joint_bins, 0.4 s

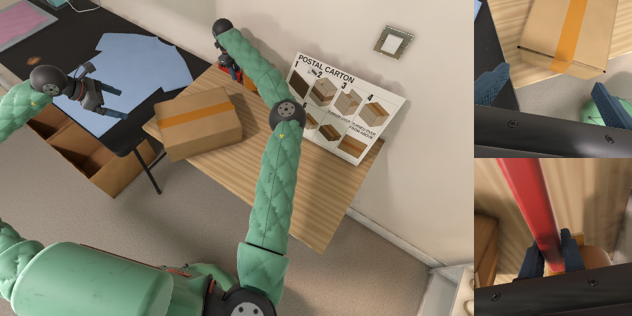R joints 101 13 -102 49 -83 105 -24, 1008 -122 889, -16 -25 -95, 85 -53 -1, 22. L joints 93 68 -68 121 -73 70 -5, 670 254 1045, 31 -56 -76, -87 -49 0, 110. Torso joints 454. Camera 119 -226 1703, 48 6 -87, 9 -100 -2

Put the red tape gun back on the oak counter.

116 129 125 128 123 116 128 0 128 128 128 128 128 128 128 255 128
